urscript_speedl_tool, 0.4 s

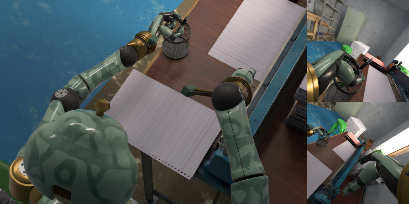R 162 969 464, 0 100 0, 54 0 84, 81, tips 13 -10 103, 18 89 104, 3 90 105. L 73 1185 791, 95 28 16, 17 0 -99, 1, tips 15 -29 90, 15 -47 92, 6 -38 52. Camera 1309, -1 91 42, 100 1 0

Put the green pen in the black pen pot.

speedl(in_tool([0.000, 0.000, 0.000, 0.00, 0.00, 0.00]), a=5) # right
rq_move(0) # right
set_thumb([0.000, 0.000, 0.000]) # right
set_index([0.000, 0.000, 0.000]) # right
set_middle([0.000, 0.000, 0.000]) # right
speedl(in_tool([-0.049, 0.002, 0.001, 0.00, 0.00, 0.00]), a=5) # left
rq_move(254) # left
set_thumb([0.000, 0.000, 0.000]) # left
set_index([0.000, 0.000, 0.000]) # left
set_middle([0.000, 0.000, 0.000]) # left
